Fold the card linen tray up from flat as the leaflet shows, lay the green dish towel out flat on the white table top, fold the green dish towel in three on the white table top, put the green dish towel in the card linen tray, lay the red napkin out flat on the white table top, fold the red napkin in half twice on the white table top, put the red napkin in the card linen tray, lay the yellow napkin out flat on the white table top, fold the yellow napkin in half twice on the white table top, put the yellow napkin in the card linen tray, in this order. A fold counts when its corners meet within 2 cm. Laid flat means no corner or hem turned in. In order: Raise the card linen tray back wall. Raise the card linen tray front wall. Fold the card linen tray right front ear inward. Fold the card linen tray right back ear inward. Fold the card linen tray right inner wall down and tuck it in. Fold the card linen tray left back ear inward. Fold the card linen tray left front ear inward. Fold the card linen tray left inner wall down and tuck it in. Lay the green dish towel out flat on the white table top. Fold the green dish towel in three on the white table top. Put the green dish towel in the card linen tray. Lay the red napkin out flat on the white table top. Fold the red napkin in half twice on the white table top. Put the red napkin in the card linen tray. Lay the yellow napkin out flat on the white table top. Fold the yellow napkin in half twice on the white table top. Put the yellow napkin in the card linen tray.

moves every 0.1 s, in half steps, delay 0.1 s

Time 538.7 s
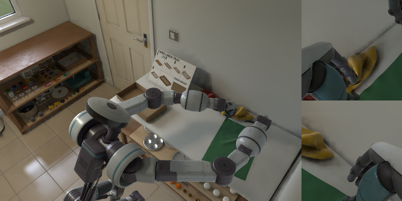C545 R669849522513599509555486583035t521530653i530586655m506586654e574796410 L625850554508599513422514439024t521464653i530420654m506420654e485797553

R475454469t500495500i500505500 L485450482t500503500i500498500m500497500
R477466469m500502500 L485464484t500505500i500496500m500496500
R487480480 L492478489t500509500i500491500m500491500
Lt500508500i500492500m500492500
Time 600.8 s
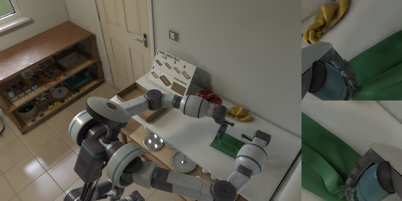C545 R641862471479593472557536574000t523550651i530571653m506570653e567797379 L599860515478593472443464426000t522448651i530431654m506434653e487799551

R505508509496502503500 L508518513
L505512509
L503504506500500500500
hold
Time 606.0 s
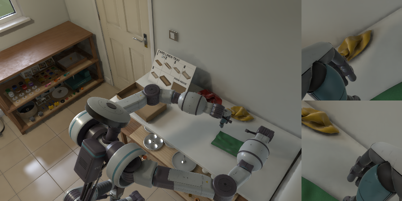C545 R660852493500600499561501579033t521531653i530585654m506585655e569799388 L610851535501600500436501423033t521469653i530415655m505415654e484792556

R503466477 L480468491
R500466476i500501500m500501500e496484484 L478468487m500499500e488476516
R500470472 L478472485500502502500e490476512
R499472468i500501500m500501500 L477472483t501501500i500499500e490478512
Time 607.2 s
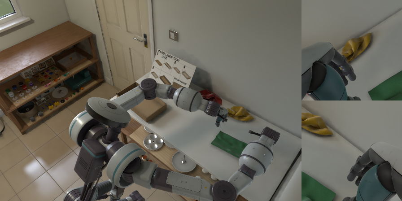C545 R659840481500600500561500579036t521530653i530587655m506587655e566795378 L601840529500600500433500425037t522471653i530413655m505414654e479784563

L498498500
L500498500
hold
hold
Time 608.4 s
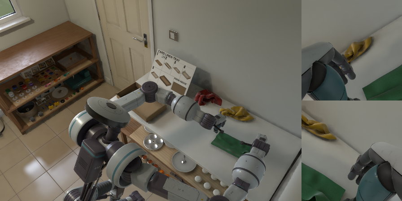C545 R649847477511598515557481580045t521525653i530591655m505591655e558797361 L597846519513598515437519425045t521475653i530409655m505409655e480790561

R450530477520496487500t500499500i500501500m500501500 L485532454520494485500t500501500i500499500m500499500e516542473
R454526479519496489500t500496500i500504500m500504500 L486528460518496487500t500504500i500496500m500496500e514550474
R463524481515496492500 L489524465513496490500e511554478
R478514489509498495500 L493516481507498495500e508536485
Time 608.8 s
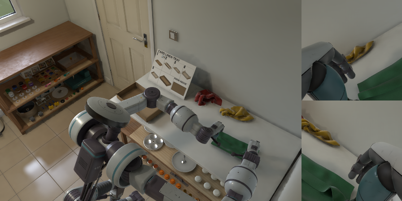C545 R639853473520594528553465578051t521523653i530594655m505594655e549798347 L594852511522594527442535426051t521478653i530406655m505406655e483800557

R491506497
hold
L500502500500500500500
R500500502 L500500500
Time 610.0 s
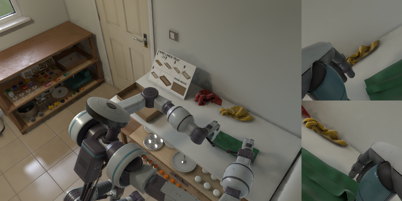C545 R634857481516596524553471580054t521521653i530595655m505596655e551799350 L587851514523593529443538427055t521479653i530405655m505404655e480804562

R506522523496500503500
R507522521
R511520517
R511518517
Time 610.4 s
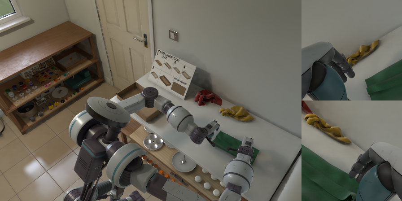C545 R635862486514597521554474580054t521521653i530595655m505596655e555801356 L587851514523593529443537427055t521479653i530405655m505404655e480804562

R512512512
R512506510
R512502510
R514502510
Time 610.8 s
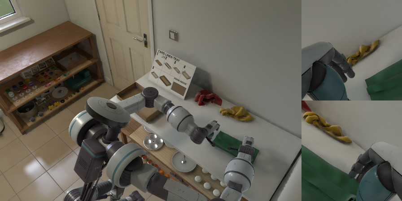C545 R638864488514597522554474580054t521521653i530595655m505596655e557802359 L587851514523593530443537427055t521479653i530405655m505404655e480804562

R516500510
R516500510
R516500510
R516502510
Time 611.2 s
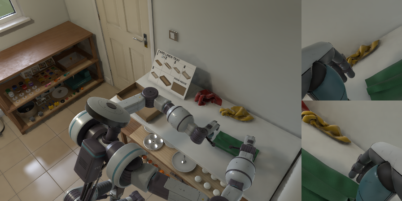C545 R641864490514597521554474580054t521521653i530595655m505596655e559802362 L587851514523593530443537427055t521479653i530405655m505404655e480804562

R518500509e508496515
R521498507 Le502492500
R525498504
R525500502
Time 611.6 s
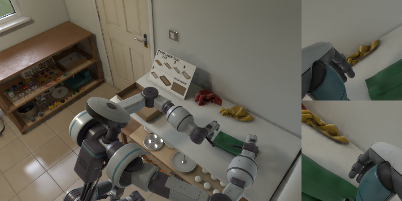C545 R645864492514597522554474580054t521521653i530595655m505596655e560802365 L587851514523593530443537427055t521479653i530405655m505404655e480803562

R527500502
R525500502
R516500502
hold
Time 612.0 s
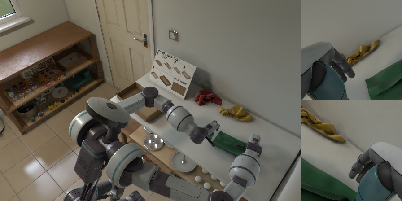C545 R650864493514597521554474580054t521521653i530595655m505596655e562803369 L587851514523593530443537427055t521479653i530405655m505404655e480803562

hold
hold
hold
hold
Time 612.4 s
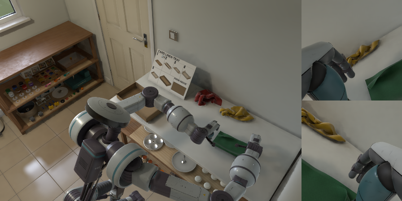C545 R650864493514597522554474580054t521521653i530595655m505596655e562803369 L587851514523593529443537427055t521479653i530405655m505404655e480803562

R510498502
R521498505
R526498508
R526498508
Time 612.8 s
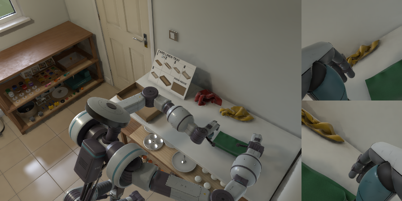C545 R653864493514597522554474580054t521521653i530595655m505596655e563803371 L587850514523593530443538427055t521479653i530405655m505404655e480803562

R524496509
R521496507
R521494505
R519494505
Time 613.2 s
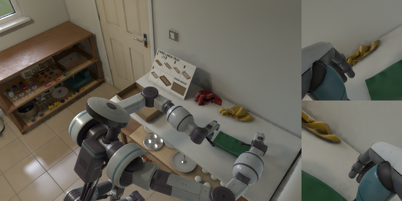C545 R658863495514597522554474580054t521521653i530595655m505596655e565804375 L587851514523593530443537427055t521479653i530405655m505404655e480803562

R517492505
R517494505
R517494505
R515494506
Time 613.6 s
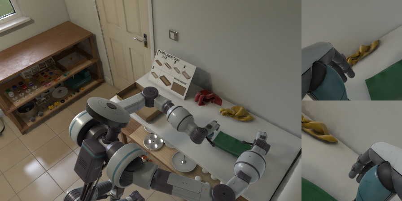C545 R661861496514597522554474580054t521521653i530595655m505596655e566805378 L587851514523593530443537427055t521479653i530405655m505404655e480803562

R513494506e504492514
R513490504
R514478500
R517470493
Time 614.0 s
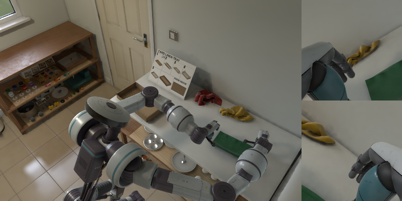C545 R664859497514597522554474580054t521521653i530595655m505596655e567804381 L587850514523593530443538427055t521479653i530405655m505404655e480802562

R521460489 L500500500
R520458485
R519460477
R514466472
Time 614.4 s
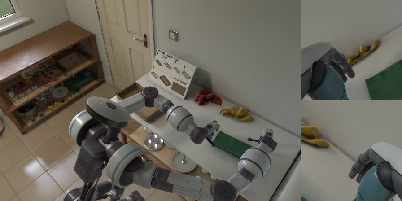C545 R668852494514597522554474580054t521521653i530595655m505596655e567802382 L587851514523593530443537427055t521479653i530405655m505404655e480802562

R504472461
R493476453
R484484450
R483490456
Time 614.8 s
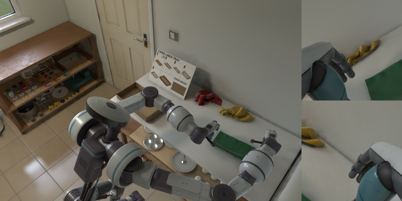C545 R668846486515597522554474580054t521521653i530595655m505596655e566801377 L587851514523593529443537427055t521479653i530405655m505404655e480802562

R490496473
hold
R500500500
hold
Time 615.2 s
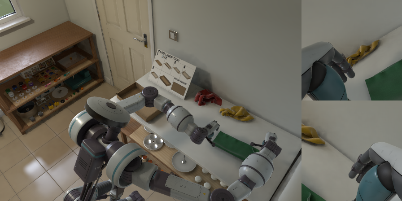C545 R666845481515597522554474580054t521521653i530595655m505596655e563800371 L587851514523593529443537427055t521479653i530405655m505404655e480802562

hold
hold
hold
R500500500
hold
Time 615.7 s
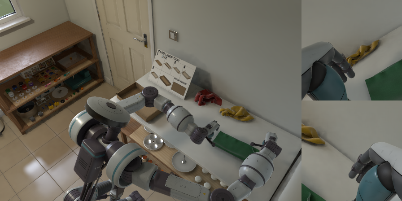C545 R666845481514597522554474580054t521521653i530595655m505596655e563800371 L587851514523593529443537427055t521479653i530405655m505404655e480802562

hold
R485500496 L505500503
R469502495 L509500509498500502500
R458504492 L510500513
R457506494 L510500513
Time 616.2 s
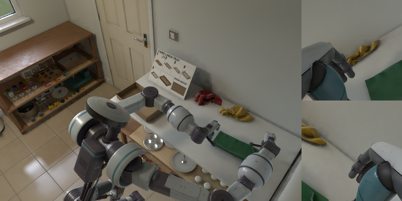C545 R663845481515597521554474580054t521521653i530595655m505596655e562800368 L588851515523593529443537427055t521479653i530405655m505404655e480802562

R457512496 L512502512498500500500
R457514507 L514502512496500503500
R460518516e494494487 L514502514
R463520526 L514502514498500500500
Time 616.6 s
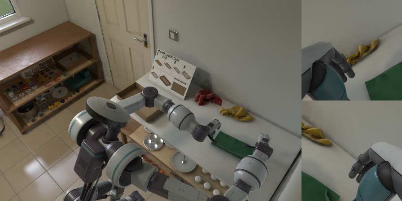C545 R654847480515597522554474580054t521521653i530595655m505596655e559800362 L590851517521594528443535426055t521479653i530405655m505404655e480803562

R465524534 L514504514496500501500
R467528537 L517502516496500503500
R478532530 L519506515496500503500
R491534520 L519506515496500503500e502498498
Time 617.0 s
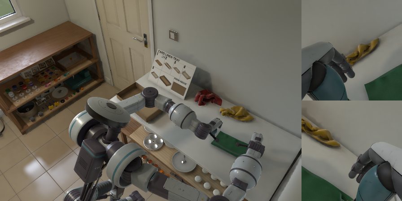C545 R647852487515597521554474580054t521521653i530595655m505596655e559800362 L593851520520595526442532425055t521479653i530405655m505404655e480804562

R502534512 L519506515e502496498
R508534511 L519506515496500503500
R511532508 L519508517
R511530508 L519508517496500503500
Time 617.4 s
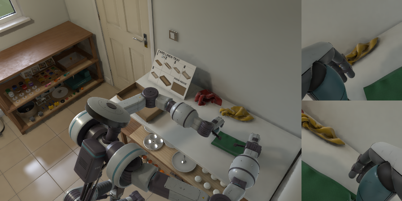C545 R647859490514597521554474580054t521521653i530595655m505596655e560801365 L597853523518596524442529424055t521479653i530405655m505404655e480804561

R511520506 L519510517496500503500
R513510504 L519510517
R512504502 L519508515498500500500
R513502504 L520506513
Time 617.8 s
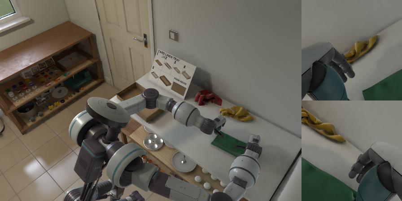C545 R649863491514597521554474580054t521521653i530595655m505596655e561803367 L601855527516596521441526423055t521479653i530405655m505404655e481805560

R515502504 L520508513e505498493
R517502505e506498513 L522512513
R519502505 L520514511
R521500505 L520514509
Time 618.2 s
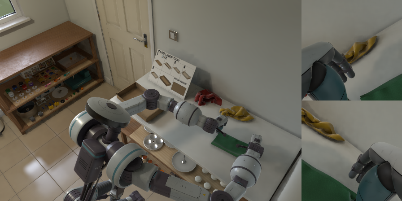C545 R652864492514597521554474580054t521521653i530595655m505596655e563804370 L605857530515597521441526423055t521479653i530405655m505404655e482805558

R521502503 L515514508
R523502503 L511512506
R521500505 L507512505
R519502505 L505512503
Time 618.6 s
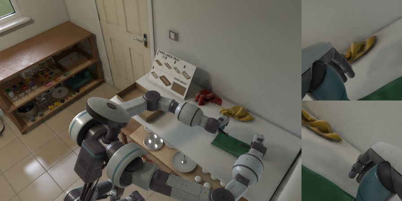C545 R656864493514597522554474580054t521521653i530595655m505596655e564804373 L609860531515597521441526423055t521479653i530405655m505404655e483807556

R515502504 L502514502
R510504500 L502516502
R506508501 L502516502
R506510501 L502514502
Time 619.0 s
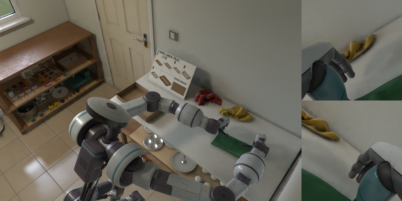C545 R660865494514597521554474580054t521521653i530595655m505596655e565805376 L609862532516597521441526423055t521479653i530405655m505404655e483809556

R504508501 L500510500
L500504500
hold
hold
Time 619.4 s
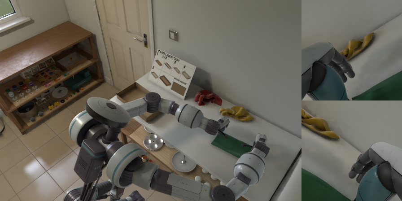C545 R660865494514597521554474580054t521521653i530595655m505596655e565805377 L609864532516597521441526423055t521479653i530405655m505404655e483810555

hold
Rt500499500
hold
L502502502
Rt501499500
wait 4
L502502500
hold
L500504500
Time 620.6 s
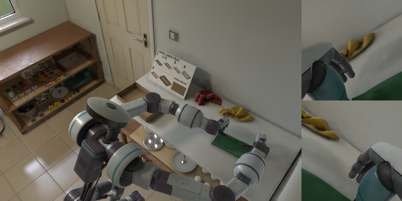C545 R660865494514597521554474580055t522520653i530595655m505596655e565805377 L610865532516597521441526423055t521479653i530405655m505404655e483810555

hold
hold
hold
L502502502
Rt499500500 L503502504
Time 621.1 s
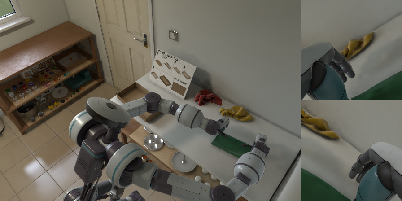C545 R660865494514597521554474580055t522520653i530595655m505596655e565805377 L610865532516597521441526423055t521479653i530405655m505404655e483811555

Rt499500500 L503504504
Rt499500500 L503502504
Rt501500500 L505502505
Rt501500500 L505502505t500500501
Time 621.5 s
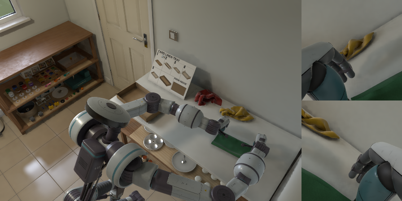C545 R660865494514597521554474580055t521520653i530595655m505596655e565805377 L610865533516597521441526423055t521480653i530405655m505404655e483811555

L505504505
L503502506
L503502506t501500500
L505504507
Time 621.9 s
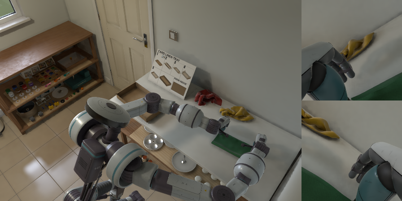C545 R660865494514597521554474580054t521521653i530595655m505596655e565805377 L611865534516597521441526423055t521480654i530405655m505404655e483811555

L505502505
L505502505t500499500
Rt500500501
hold
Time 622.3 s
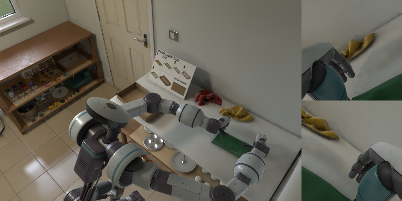C545 R660865494514597521554474580055t521521653i530595655m505596655e565805377 L612865535515597521441526423055t522480654i530405655m505404655e484811555

hold
Rt500499500
hold
Lt500500499
hold
R500498500 L500494502
R500486500 L500482502
R500474500500500500500t500500499 L500470500498502500500m501501500
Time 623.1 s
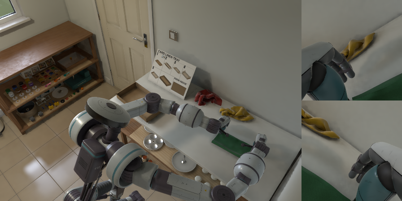C545 R660865494514597521554474580055t521520654i530595655m505596655e565805377 L612865535516597521441526423055t522479653i530405655m505404655e483811555

R500466498498500502500 L498468498t500500501
R499464492496502503500t500501500i500499500m500499500 L491466497496502503500t500499501i500501500
R500464484494502503500 L487466492495500505500
R498464474494502503500e496478484 L478464489495502505500m500501500e492476515
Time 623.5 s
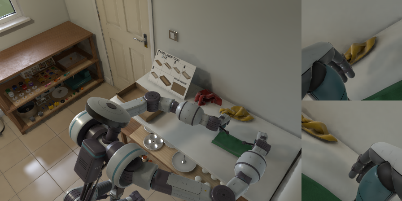C545 R660859493513597520554476580054t521521653i530595655m505596655e565803376 L611859534515597519440524424054t522479653i530405655m506405655e483808556

R497462464495502505500t500505499i500496499m500497499 L467464483495502505500e487476522
R495464454495502505500t500501500i500499500m500499500 L457464480495502505500t500499500i500501500e484480527
R494470448494502503500 L451470473495502505500e484488527
R496478446494502503500t500499500 L449478471495502505500e484492527
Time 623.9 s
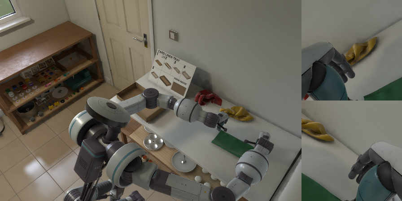C545 R660852486511598516556480580049t521524653i530593654m505593654e564799372 L604851531513598515439520423052t522478654i530406655m506406655e481804561

R497484442495502505500 L449484471495502505500e485496522
R497486444497500505500i500499500m500499500 L451488473495500505500i500501500m500501500e485498521
R496490444496500503500 L451494473497500505500e489490518
R496496458496500503500 L462502479497500505500e492484513
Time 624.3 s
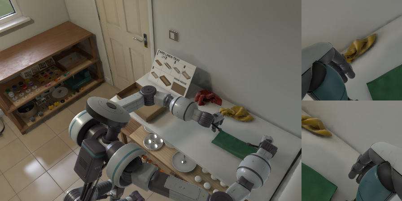C545 R659848474509599513557484580051t521523653i530594655m505594655e560798365 L594847525511599512437516424051t522478654i530406655m506406655e477803566

R499498480 L482500491
hold
hold
R502502500
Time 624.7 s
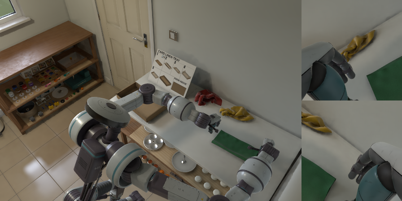C545 R658847469508599512558486581050t521523653i530593655m505593655e559798362 L589847523509599511437514424050t522478654i530407655m506407654e476801568

R490502500 L502502490
R472502500498502502500 L508504474498500502500
R458508500496504503500 L514512461
R451512499496504503500 L516516457496500503500
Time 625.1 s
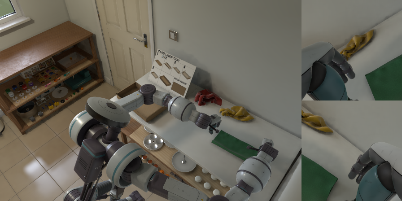C545 R656848469508599511558487580050t521523653i530593655m505593655e558798361 L590848521508599510437513423050t522478654i530407655m506407654e477801566

R449520500495504505500 L516524459494500503500
R450524502495506505500 L518526461495500505500e521510466
R458530502495506505500 L517532465495500505500e520510469
R468534505495504505500 L512536472495500505500
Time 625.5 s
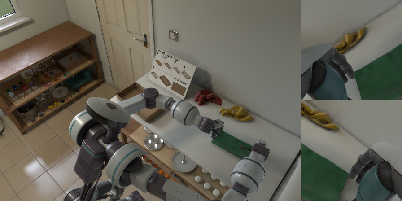C545 R645851469506600507561491579050t521523653i530593655m505593655e555798356 L593852512506600507437509423050t522478654i530407655m506407654e482804559

R479538505495504505500 L509538482
R487542506 L507540491
R493542505 L505538495
R496540503 L501538496
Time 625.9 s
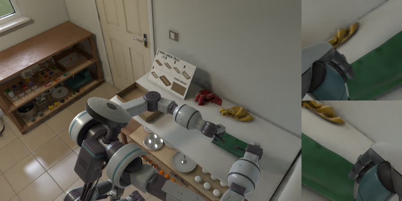C545 R640859470503600504564495577050t521523653i530593655m505593655e555799355 L595860508503600504437505423050t522478654i530407655m506407654e484808555

R498532502 L500530498
R498522500 L498520498
R500514500 L498514500e498502500
R500510500 L498512500
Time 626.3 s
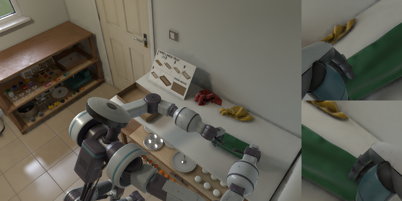C545 R640866470503600504564495577050t521523653i530593655m505593655e555800356 L595866507503600504437506423050t522478654i530407655m506407654e484812554

R500510500 L500510500
R500512500 L500512500
R500508500 L502508500
R500504502 Lt500499500
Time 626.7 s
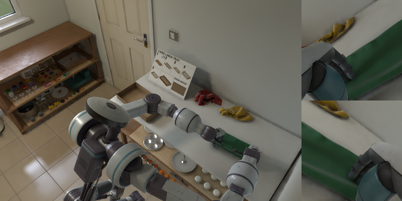C545 R639868470503600504564495577050t521523653i530593655m505593655e555800356 L595868507504600504437506423050t521478654i530407655m506407654e484812554

L500506500500500500500
hold
R502504500
Rt500501501m501501500 Lm499500500
hold
L502506502
Rt500501500 Lt500500499
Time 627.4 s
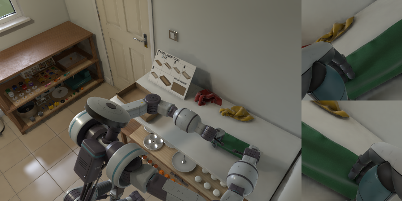C545 R639868470503600504564495577050t521523654i530593655m506593655e555800356 L595868507503600504437505423050t521477653i530407655m505407654e484812554

hold
R502506502498500500500 L500508502498500502500
R502508502495500505500m499500500 L502508502495500505500t500499500
R502510502495500505500 L502508502495500505500
Lm500500501
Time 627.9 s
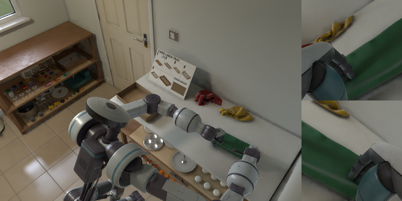C545 R639868470502600502564497577050t522523654i530593655m506593654e556800357 L595868507502600502436503423050t521477653i530407655m505407654e484813554

R502508500t500501499 L500508502t500498501i500502500m500502501
Rt500506499i500498500m500499500 Lt500497500m501500500
R505508503t500502500i500499500 L503508504t500500501i500501500
R505508503t500503500i500496500m500496500 L503508504t500497500i500503500m500503501
